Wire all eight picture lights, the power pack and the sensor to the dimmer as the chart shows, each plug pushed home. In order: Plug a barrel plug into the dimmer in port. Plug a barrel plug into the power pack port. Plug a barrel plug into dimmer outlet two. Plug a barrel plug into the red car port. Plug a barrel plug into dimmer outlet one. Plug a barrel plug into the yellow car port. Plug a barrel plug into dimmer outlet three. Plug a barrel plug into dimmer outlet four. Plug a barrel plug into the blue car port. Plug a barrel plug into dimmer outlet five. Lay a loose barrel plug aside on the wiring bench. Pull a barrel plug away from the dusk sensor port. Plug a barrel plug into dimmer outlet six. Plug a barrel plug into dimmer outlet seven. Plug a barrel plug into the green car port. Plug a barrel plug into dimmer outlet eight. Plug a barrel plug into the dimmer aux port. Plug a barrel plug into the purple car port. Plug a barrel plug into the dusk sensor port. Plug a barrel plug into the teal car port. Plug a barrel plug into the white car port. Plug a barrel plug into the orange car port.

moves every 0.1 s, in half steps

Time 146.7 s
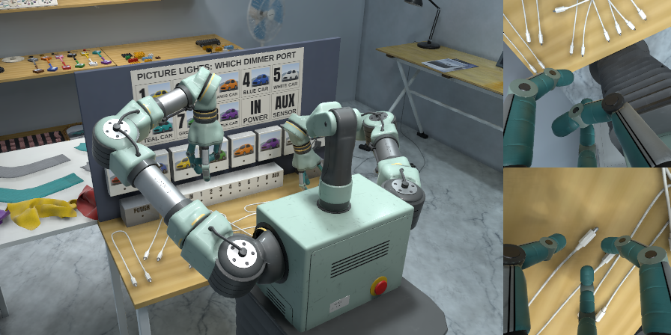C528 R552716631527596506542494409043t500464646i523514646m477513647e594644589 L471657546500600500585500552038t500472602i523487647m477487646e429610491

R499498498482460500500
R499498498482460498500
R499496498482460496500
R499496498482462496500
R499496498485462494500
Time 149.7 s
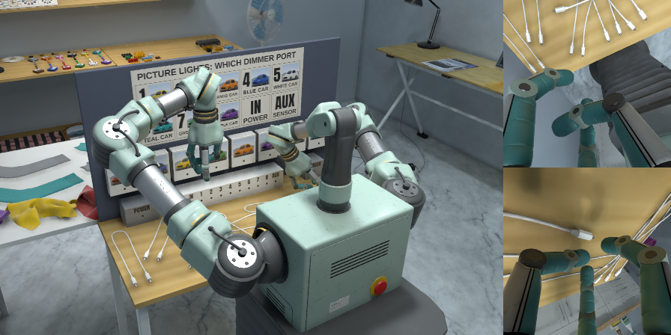C528 R552716630552585511583447517020t500500634i523514646m477513647e577638589 L471657546500600500585500552038t500472602i523487647m477487646e429610491

Rt500520483
Rt500517484
Rt500515484
Rt500509484
hold
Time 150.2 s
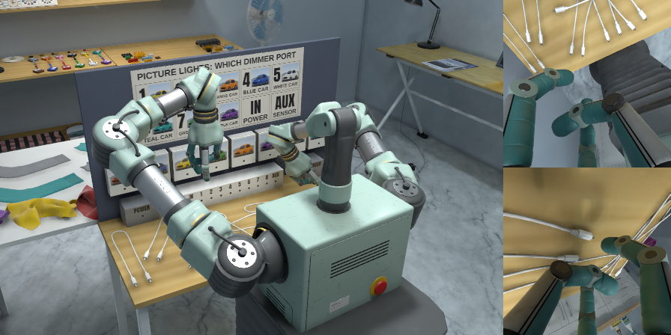C528 R552716630552585511583447517038t500527608i523514646m477513647e577638589 L471657546500600500585500552038t500472602i523487647m477487646e429610491

Rt500501494
Rt500499495
R501498496
R504502499500502500500
R508506500500506500500
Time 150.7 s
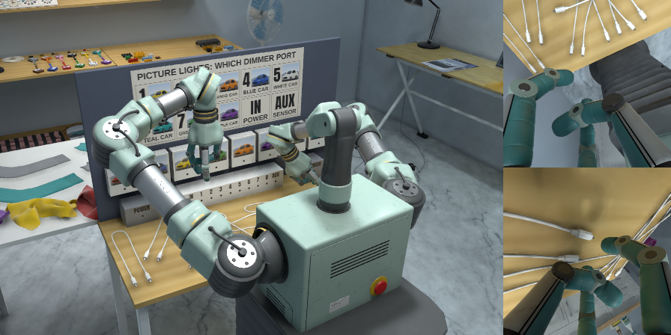C528 R552717630552585510583447517038t500527599i523514646m477513647e577638589 L471657546500600500585500552038t500472602i523487647m477487646e429610491

R510514502500508500500
R512520501500508500500t500500501
R508524500t500501501
R504526499t500501501
R501522496t500501502
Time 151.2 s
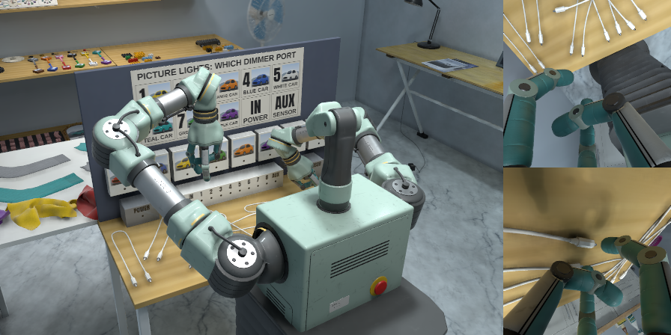C528 R554722631552585508584447513038t500528600i523514646m477513647e577642589 L471657546500600500585500552038t500472602i523487647m477487646e429610491

R501516496
R500508498t500500502
hold
R500498498t500500501
hold
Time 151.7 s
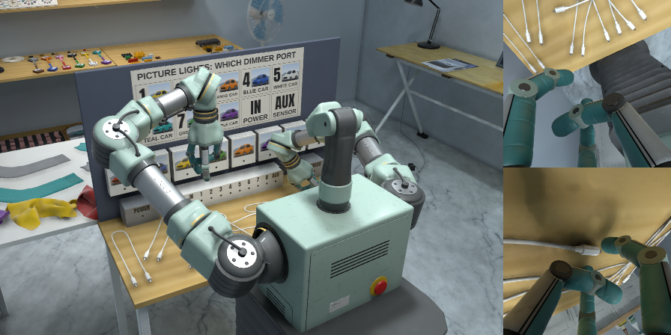C528 R554725631552585508584447513039t500528602i523514646m477513647e576644589 L471657546500600500585500552038t500472602i523487647m477487646e429610491

hold
hold
hold
R496500499500502500500
R492502500
R488506499
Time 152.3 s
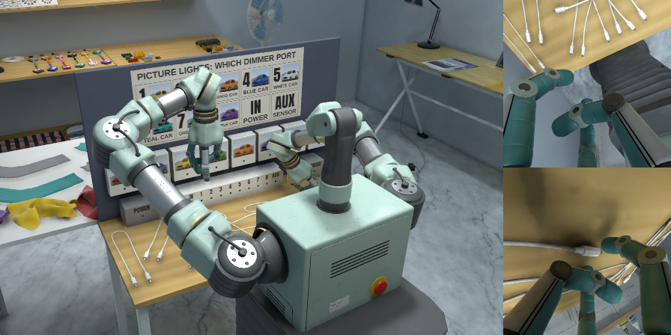C528 R554725631553585507584447513038t500528603i523514646m477513647e575645589 L471657546500600500585500552038t500472602i523487647m477487646e429610491

R490506500
hold
R498500500
hold
hold
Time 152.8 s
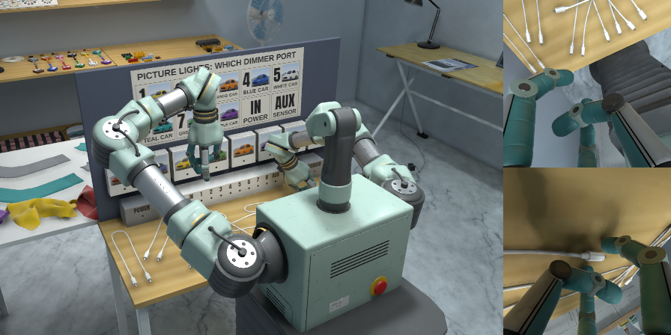C528 R552726631553585507584447512039t500528603i523514646m477513647e573646589 L471657546500600500585500552038t500472602i523487647m477487646e429610491

hold
hold
Ri492495500m509495500
Ri491494501m510494501
Ri490494501m510494500
Ri489494499m511493499
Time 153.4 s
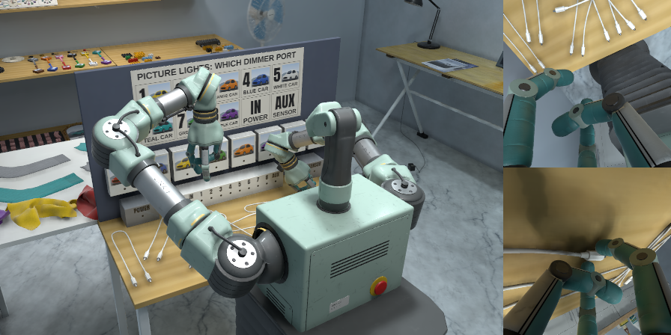C528 R552726631553585507584447512029t500528602i516510648m484510648e573646589 L471657546500600500585500552038t500472602i523487647m477487646e429610491

Ri489493498m511491497
R501500496i488492497m512490496
Ri487490495m513489494
Ri486490493m512490494
hold
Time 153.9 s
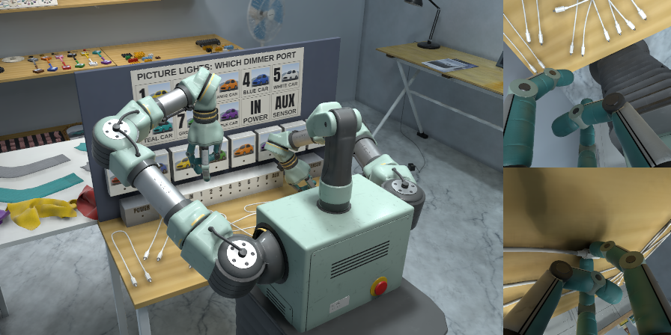C528 R552725631553585508584447512019t500528602i511505649m489505649e573645589 L471657546500600500585500552038t500472602i523487647m477487646e429610491

Ri487492493m511493494
R499506496500500502500i487493493m512494494
hold
Rt500500499
hold
R499502496
R499500498
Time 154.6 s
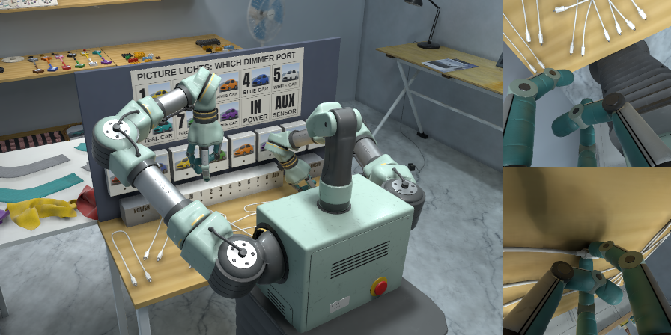C528 R552725631552585508584447512019t500528602i510504648m489505648e573645589 L471657546500600500585500552038t500472602i523487647m477487646e429610491

R499494496
R501490496
R501482496
R501476496t500500501i487497494
R501472496t500500499m512499495
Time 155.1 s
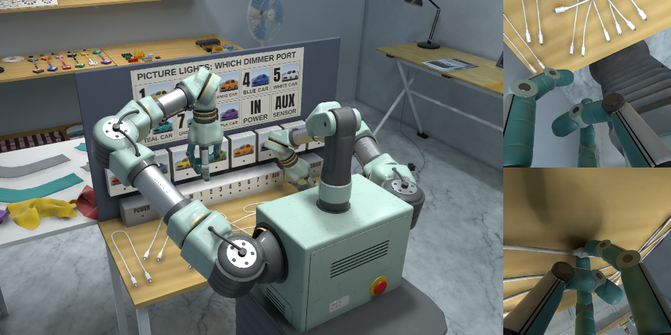C528 R552723631552585508584447512017t500528602i510500648m489501648e574644589 L471657546500600500585500552038t500472602i523487647m477487646e429610491

R501472496
R502474499
R500476498i488499495
R500482498t500500501
R500486498
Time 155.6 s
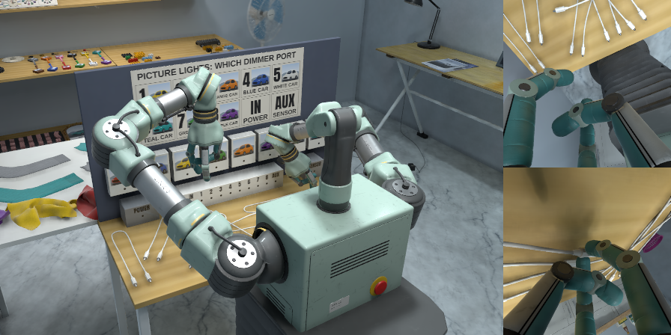C528 R552718631552585507584447512017t500528601i510500648m489501648e575640589 L471657546500600500585500552038t500472602i523487647m477487646e429610491

hold
hold
hold
hold
hold
hold
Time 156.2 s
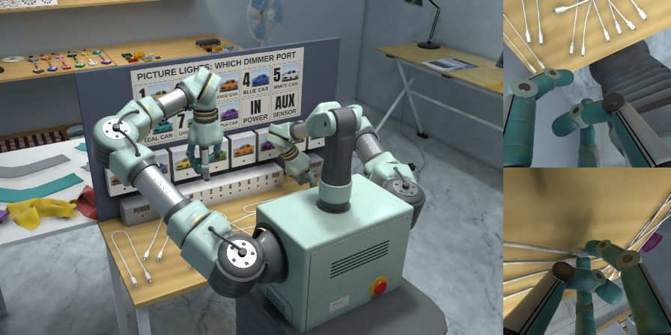C528 R552717632552585507584447512017t500528602i510500648m489501648e575640589 L471657546500600500585500552038t500472602i523487647m477487646e429610491

R499496496500496500500
R497494497500490500500
R493494496500480500500
R490492498500474500500
R487492495500466500500
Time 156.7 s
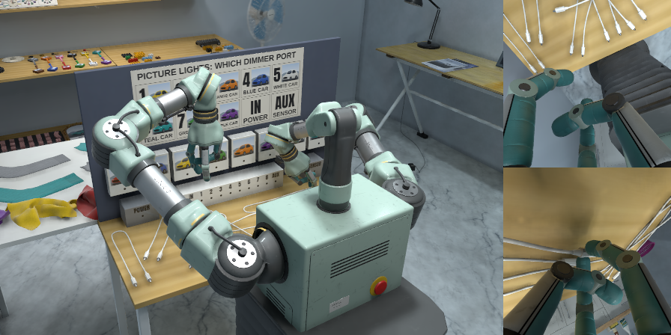C528 R551717632551585513582447521018t500528602i510500648m489501648e576638588 L471657546500600500585500552038t500472602i523487647m477487646e429610491

R484492496500462500500
R482492496500458500500
R482492496502456500500e512496501
R482492496502456500500
R483494494500456500500
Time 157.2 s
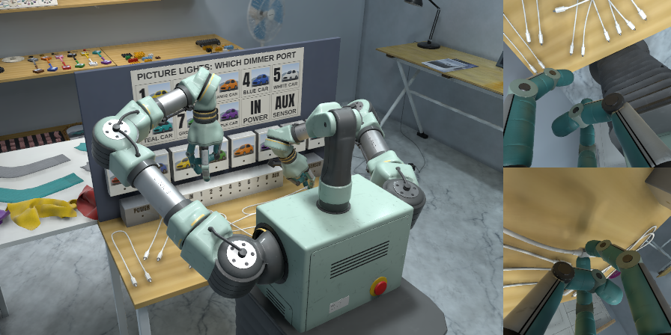C528 R547716632545585529571447546017t500528602i510500648m489501648e579636588 L471657546500600500585500552038t500472602i523487647m477487646e429610491

R482494496500458500500
R484496496500458500500
R484498496500458500500
R483498494500456500500
R481498492500456500500
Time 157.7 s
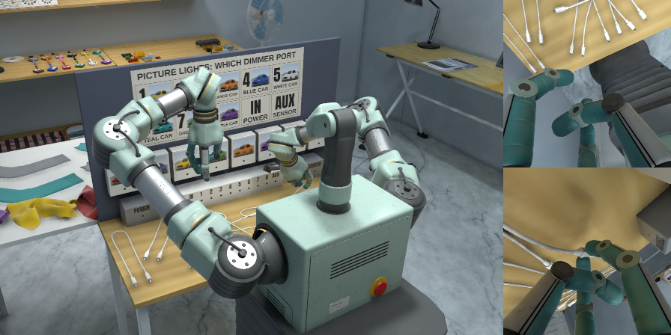C528 R543716632533585542552447567017t500528602i510500648m489501648e584633588 L471657546500600500585500552038t500472602i523487647m477487646e429610491

R480496489500456500500
R480498489500456500500
R480498489500456500500
R480500489500456500500
R481500492500458502500
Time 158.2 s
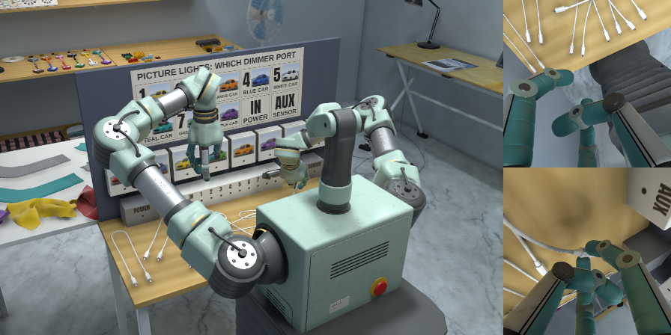C528 R538716630517585550526447581017t500528602i510500648m489501648e589632588 L471657546500600500585500552038t500472602i523487647m477487646e429610491

R481500492500458502500
R481500494500456500500
R481500495500456500500
R482502498502456500500
R483502502502456500500
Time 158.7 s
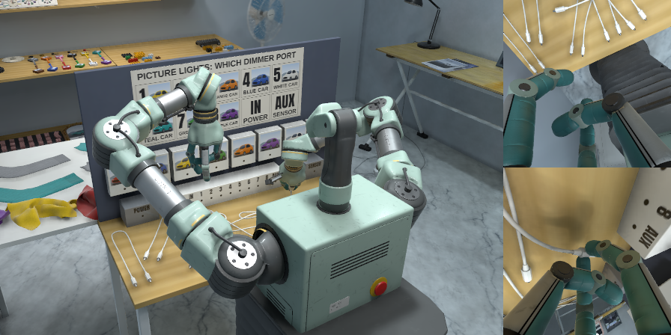C528 R533717629499585553498447585017t500528602i510500648m489501648e595633588 L471657546500600500585500552038t500472602i523487647m477487646e429610491

R485502505500456500500
R488502509500456500500
R489502514500458502500
R489502522500462502500
R485502527500468500500
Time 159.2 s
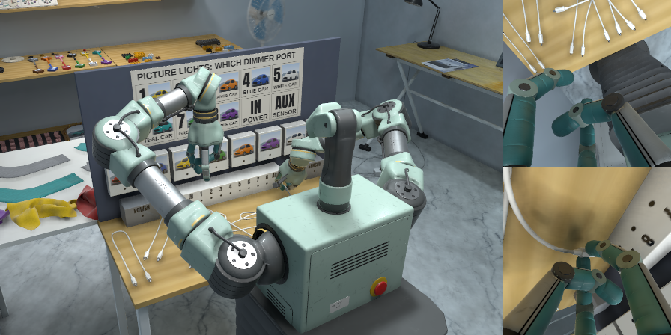C528 R529718632481585549470447579017t500528602i510500648m489501648e601636587 L471657546500600500585500552038t500472602i523487647m477487646e429610491

R485500531500474500500
R485498527500482500500e495520505
R490496518500490500500
R497498505502496500500
hold
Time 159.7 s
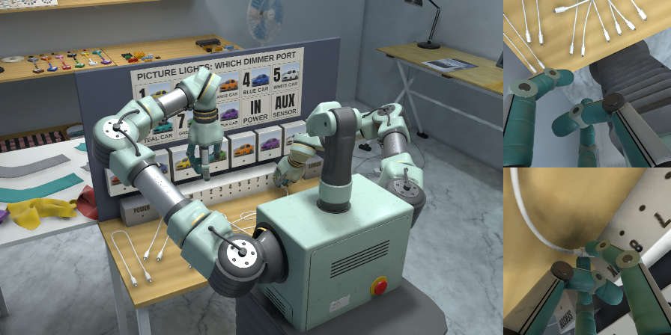C528 R526718638475585546460447575017t500528602i510501648m489501648e601638588 L471657546500600500585500552038t500472602i523487647m477487646e429610491

hold
R499496498
R499496498
hold
hold
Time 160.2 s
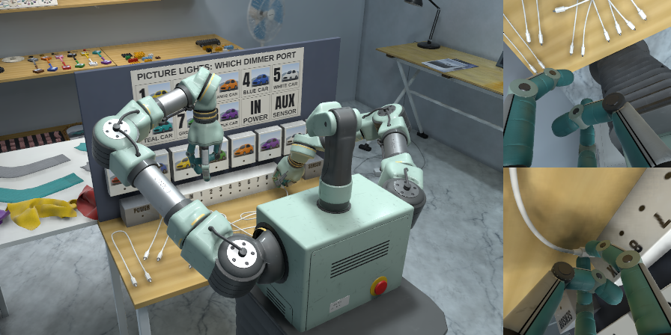C528 R526718638475585547460447574017t500528602i510501648m489501648e601638588 L471657546500600500585500552038t500472602i523487647m477487646e429610491

hold
R499496498502502500500
R498498500
R496498501504504501500
R495498505503504503500
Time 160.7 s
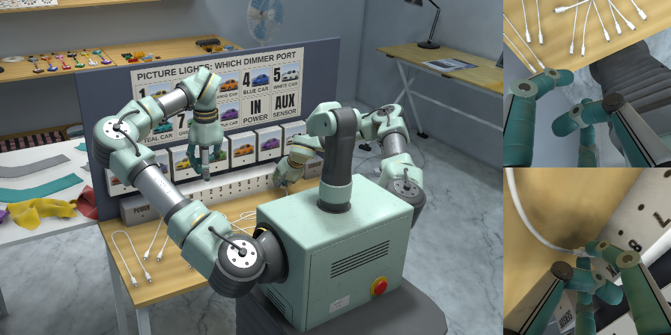C528 R526718638475584549461445574017t500528602i510500648m489501648e601639588 L471657546500600500585500552038t500472602i523487647m477487646e429610491

R493496504
R494496507502502500500
R495496505
R497496505
R497496503
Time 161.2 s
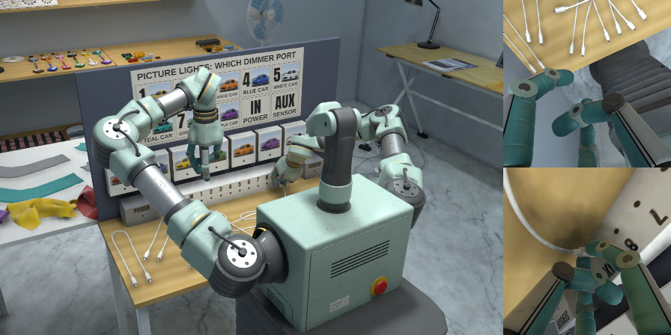C528 R525718640475583550463444574017t500528602i510500648m489501648e599639588 L471657546500600500585500552038t500472602i523487647m477487646e429610491

R497496503
R498496501
R498498500
hold
Rt500500501
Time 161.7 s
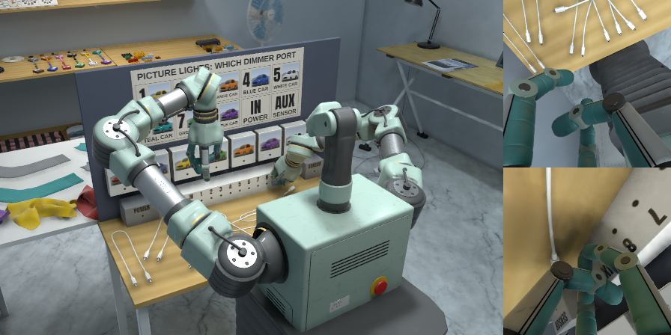C528 R524719641475583550463444574011t500528602i505500646m493501646e599639588 L471657546500600500585500552038t500472602i523487647m477487646e429610491

hold
R500496498
hold
Rt500500499
Rt500500498
hold
Ri507507500m493507500
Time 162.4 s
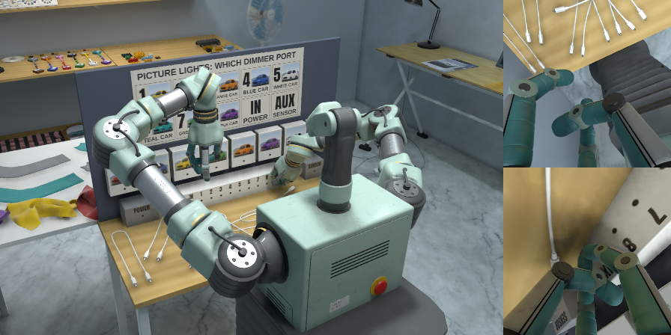C528 R524718641475583550463444574011t500528601i505500646m493501646e599639588 L471657546500600500585500552038t500472602i523487647m477487646e429610491

Rt500500501i508507500m492507500
Ri508507500m492507500
Ri511507501m490506501
Rt500500501
hold
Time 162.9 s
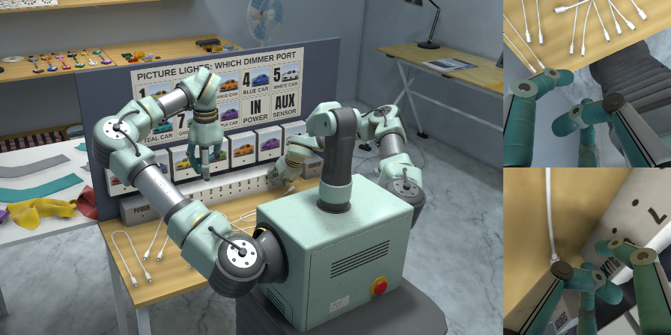C528 R524718641475583550463444574031t500528602i518510646m481510647e599639588 L471657546500600500585500552038t500472602i523487647m477487646e429610491

Rm498502500
Rt500500499
Rt500500498
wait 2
Rt500500501
hold
Rt500500502
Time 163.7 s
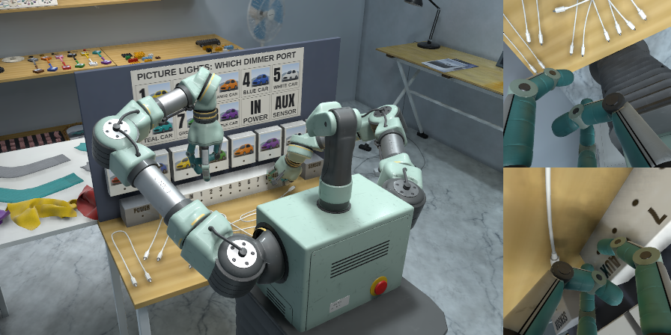C528 R524718641475583550463444574033t500529601i519511646m480512647e599639588 L471657546500600500585500552038t500472602i523487647m477487646e429610491

R501496496t500500501
R505492487
R512486474
R522480458
R529476445500504500500
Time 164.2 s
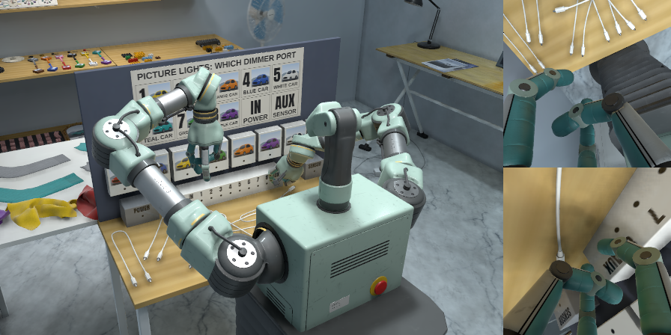C528 R526717638475583550463444574033t500529602i519511646m480512647e602638588 L471657546500600500585500552038t500472602i523487647m477487646e429610491

R533478444502516500500
R533482448502530500500
R527488461502540500500
R520490474504544501500
R514494483504544501500
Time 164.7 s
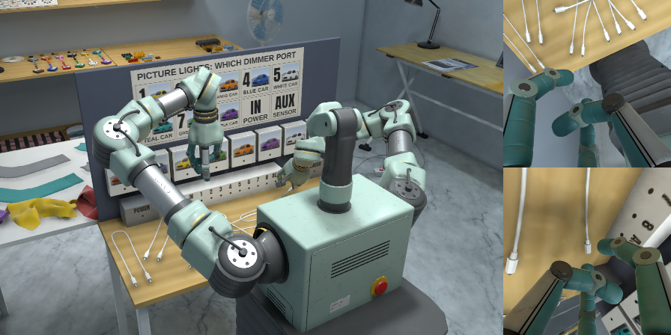C528 R533714628486582555480443580033t500529602i519511646m480512647e605635587 L471657546500600500585500552038t500472602i523487647m477487646e429610491

R511494486504544501500
R511496488502544500500
R510496490502544499500
R510496492502544499500
R510496492504542499500
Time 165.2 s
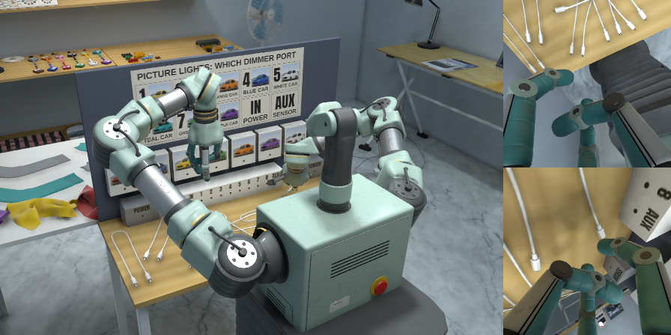C528 R536713626506581559508441580033t500528603i519511646m480512647e596633588 L471657546500600500585500552038t500472602i523487647m477487646e429610491

R510496492504544499500
R510496492504544499500
R510496490502544499500
R511496488502542499500
R511496486502542499500
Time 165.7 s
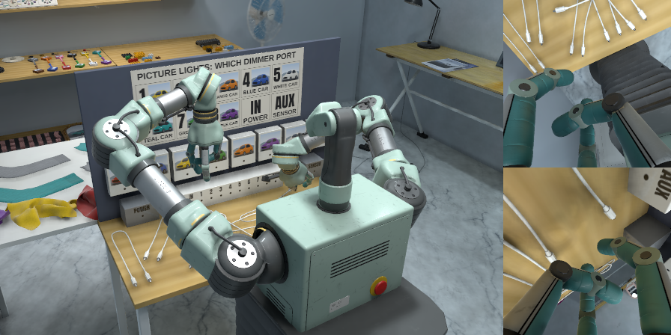C528 R539713625526579555534439572033t500529602i519511646m480512647e586632588 L471657546500600500585500552038t500472602i523487647m477487646e429610491

R514498485503544497500
R514500485503544497500
R513500487503544497500
R515500487503542497500
R515502487503542497500
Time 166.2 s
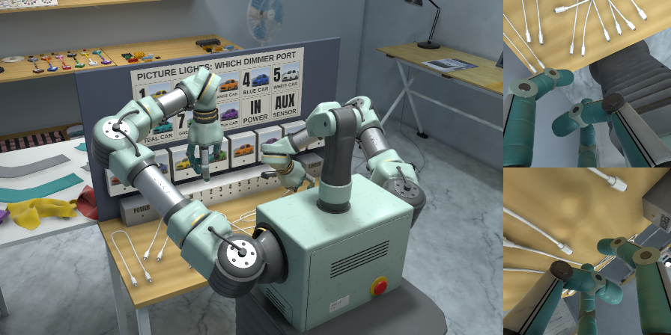C528 R543713622545577545554437555033t500529602i519511646m480512647e578633588 L471657546500600500585500552038t500472602i523487647m477487646e429610491

R515504487503542497500
R513506487503544497500
R515506487503544497500
R515510487503542497500
R513516489503538497500
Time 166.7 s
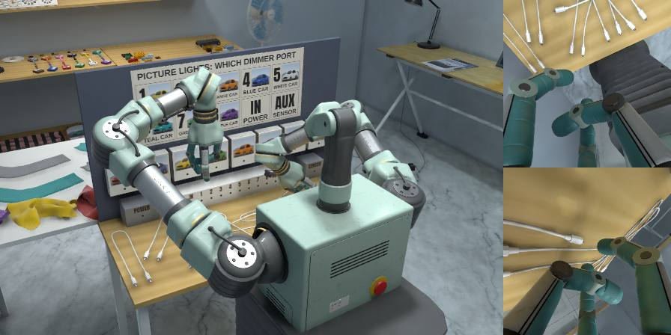C528 R547715619559575528568434533033t500528603i519511646m480512647e572636588 L470657546500600500585500552038t500472602i523487647m477487646e429610491

R510520492500532498500
R508526494500520498500
R503528497
R501520496
hold
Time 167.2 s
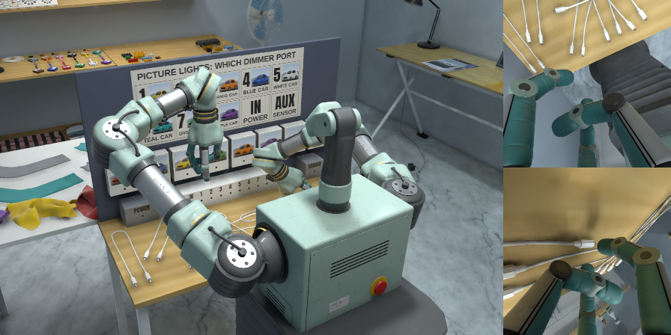C528 R548721618564574520571433522033t500529602i519511646m480512647e569642588 L471657546500600500585500552038t500472602i523487647m477487646e429610491

R500500498
hold
hold
hold
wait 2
R502496499
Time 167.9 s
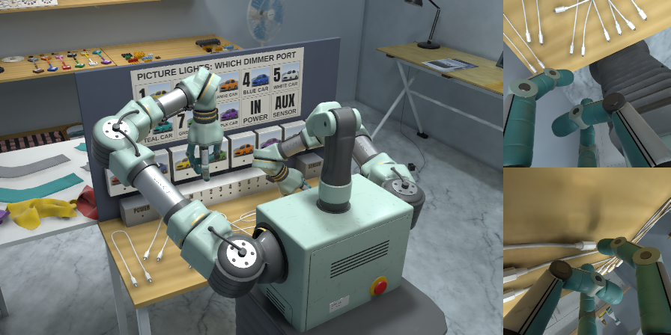C528 R548722618564574520571433522033t500529603i519511646m480512647e569642588 L471657546500600500585500552038t500472602i523487647m477487646e429610491

hold
hold
hold
R500500498
R500502498
R500506498500502500500
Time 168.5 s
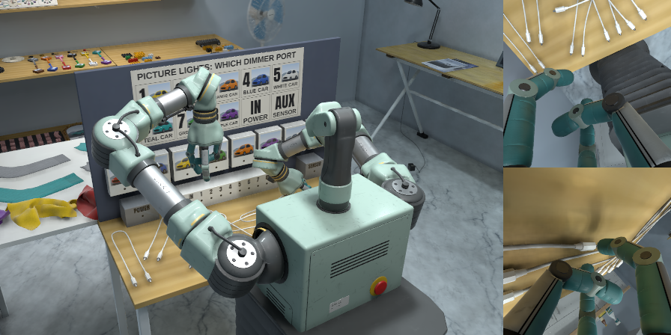C528 R548722618564574520571433522033t500529602i519511646m480512647e569642588 L471657546500600500585500552038t500472602i523487647m477487646e429610491

R500508498
R501514496500502500500
R501516496500502500500
R500514498
R499510498500502500500
